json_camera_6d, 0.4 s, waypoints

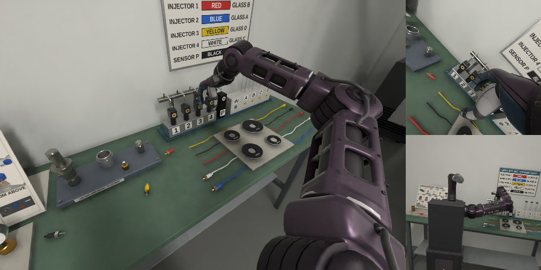R 16 -106 593, -1 78 63, -67 -47 58, 46, tips 13 10 105, 20 69 106, 5 69 105, -9 34 55, -18 33 50. Base. Head -39 39. Camera 506, 0 -78 -63
{"arm": {"position": [0.016, -0.106, 0.593], "rotation": [-0.746, 0.415, -0.521, -0.666, -0.474, 0.576], "gripper": 0.046, "thumb": [0.013, 0.010, 0.105], "index": [0.020, 0.069, 0.106], "middle": [0.005, 0.069, 0.105], "ring": [-0.009, 0.034, 0.055], "little": [-0.018, 0.033, 0.050]}, "base": [0.000, 0.000, 0.000], "head": [-0.673, 0.676]}

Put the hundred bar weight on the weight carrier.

{"arm": {"position": [0.016, -0.106, 0.593], "rotation": [-0.746, 0.415, -0.521, -0.666, -0.474, 0.576], "gripper": 0.074, "thumb": [0.012, -0.009, 0.103], "index": [0.019, 0.090, 0.101], "middle": [0.005, 0.084, 0.103], "ring": [-0.009, 0.039, 0.071], "little": [-0.017, 0.032, 0.058]}, "base": [0.000, 0.000, 0.000], "head": [-0.674, 0.676]}
